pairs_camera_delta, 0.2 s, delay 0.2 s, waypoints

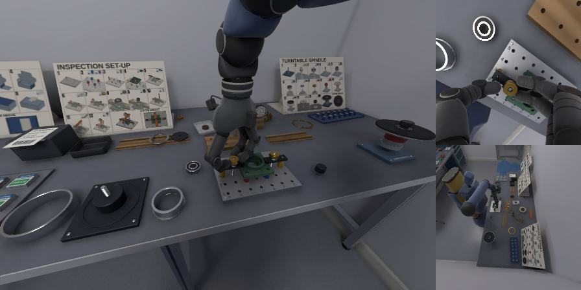R 38 46 389, 1 83 56, 73 -39 56, 25, tips 0 -25 159, 15 23 160, -15 23 160. Base. Head -3 34. Camera 319, 0 -83 -56

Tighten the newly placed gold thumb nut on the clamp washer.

position x=+1 y=+0 z=-1 rotation rx=-0.1 ry=-20.0 rz=-13.5 grip=-1 index index_x=+0 index_y=+0 index_z=+0 middle middle_x=+0 middle_y=+0 middle_z=+0 | base forward=+0 left=+0 turn_left=+0.0
